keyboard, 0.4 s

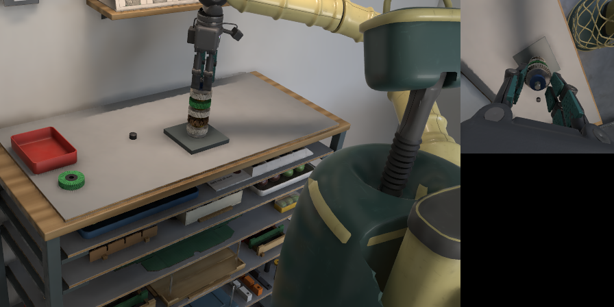R 2 570 1290, 0 100 0, -11 0 -99, 46. Camera 756, 7 52 85, 99 -12 0

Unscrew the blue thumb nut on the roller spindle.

> a1 s1 e9
